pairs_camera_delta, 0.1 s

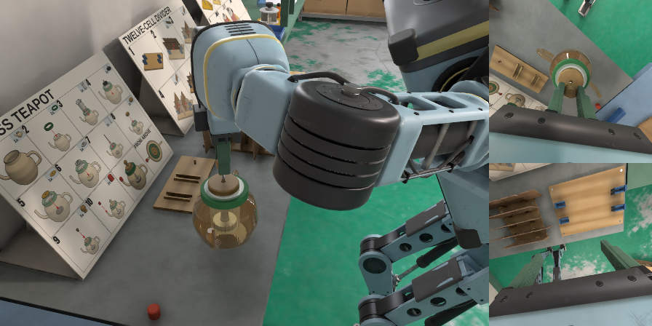R 119 -407 1153, 0 82 58, 23 -56 79, 110. L -39 -1 744, 0 81 58, 20 57 -80, 23. Base. Camera 1409, 0 -82 -58

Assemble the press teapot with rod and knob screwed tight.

R: position x=+0 y=+0 z=+0 | L: position x=-1 y=+5 z=+3 grip=-23 | base forward=+0 left=+0 turn_left=+0.0
